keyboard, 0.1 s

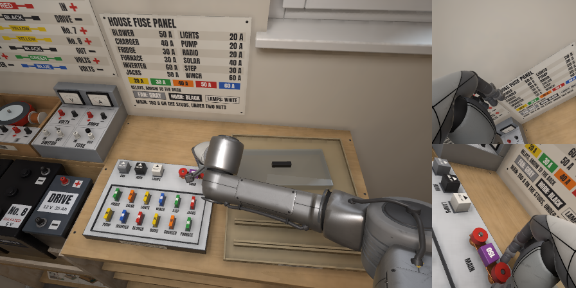R -55 649 439, 0 100 0, -41 0 91, 17, tips 15 27 134, 16 75 135, 7 47 79, -11 43 71. L -246 92 437, 0 100 0, -2 0 -100, 104, tips 9 10 133, 25 -112 135, 7 -113 135, -11 -113 131. Base. Camera 711, -2 76 65, 100 3 0

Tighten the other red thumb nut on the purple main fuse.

R> index 0 -1 0
